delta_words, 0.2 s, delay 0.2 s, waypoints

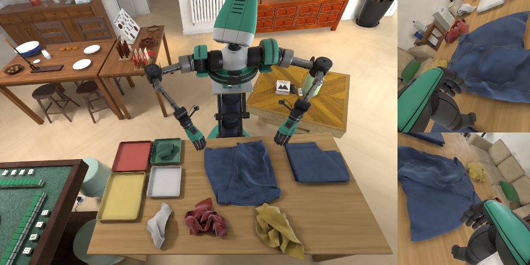R -87 938 651, 0 100 0, 69 0 -72, 48, tips 15 15 124, 21 79 125, 4 78 125, -12 79 121, -28 80 109. L 383 937 654, 0 100 0, 70 0 71, 48, tips 15 -16 124, 21 -78 125, 4 -78 125, -13 -78 121, -28 -81 109. Base. Camera 1108, -7 79 61, 100 9 0

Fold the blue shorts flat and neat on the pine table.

R right 16 down 39 near 37 ccw 14 open 1t500500500i500500500m500500500r500500500l500500500 L left 32 down 37 near 25 cw 14 open 1t500500500i500500500m500500500r500500500l500500500 B499500500
